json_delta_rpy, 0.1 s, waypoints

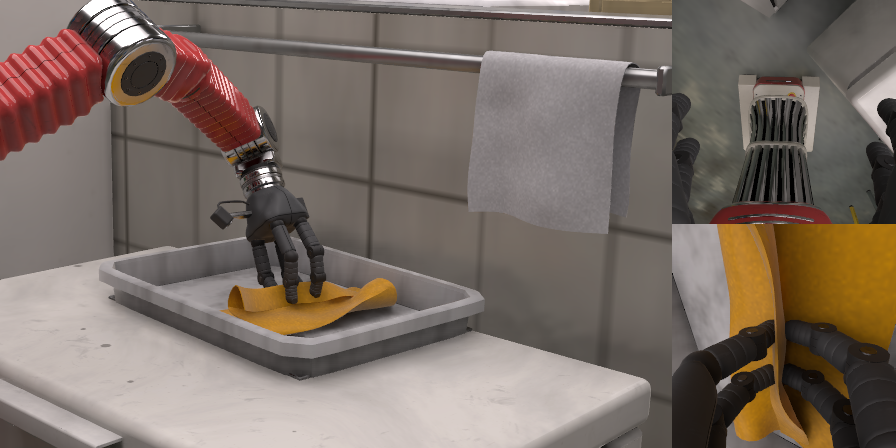R 382 -727 33, -48 -32 -82, 69 45 -57, 0, tips 18 -8 148, 18 8 146, -18 3 146, -18 -12 145. L 471 -22 183, 0 0 -100, 0 -100 0, 126, tips 18 74 147, 18 -74 147, -18 -74 147, -18 74 147. Camera -1071 -711 455, 97 -4 -22, -4 -100 2

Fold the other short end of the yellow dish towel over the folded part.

{"right": {"position": {"x": -0.5, "y": -0.4, "z": -0.8}, "thumb": {"thumb_x": 0.0, "thumb_y": -3.0, "thumb_z": -4.0}, "index": {"index_x": 0.0, "index_y": 0.5, "index_z": -4.0}, "middle": {"middle_x": 0.0, "middle_y": 4.5, "middle_z": -3.5}, "ring": {"ring_x": 0.0, "ring_y": 1.0, "ring_z": -3.0}}, "left": {"position": {"x": -0.2, "y": 0.4, "z": -0.7}}}
